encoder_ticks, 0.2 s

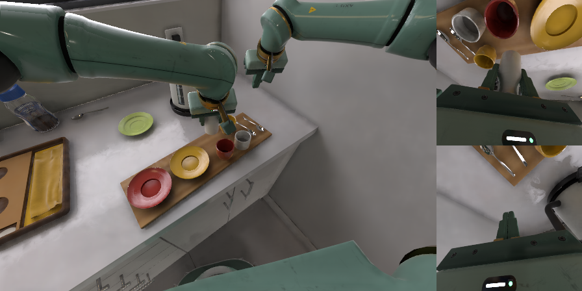R joints 118 40 -110 87 -117 82 -150, 637 -249 148, 37 -3 -93, 10 99 0, 0. L joints 118 -2 -109 88 110 -84 115, 521 -69 118, 38 0 -92, 1 100 0, 43. Torso joints 273. Base. Head -12 52. Camera 167 -16 450, 60 -13 -79, -21 -98 0
3392,2498,799,3032,721,2978,345,0,3394,2029,812,3048,3303,1088,3353,43,273,0,0,2048,1912,2639

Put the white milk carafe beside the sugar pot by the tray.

3393,2498,799,3037,720,2980,352,8,3410,2063,813,3089,3307,1086,3357,32,273,0,0,2048,1911,2639
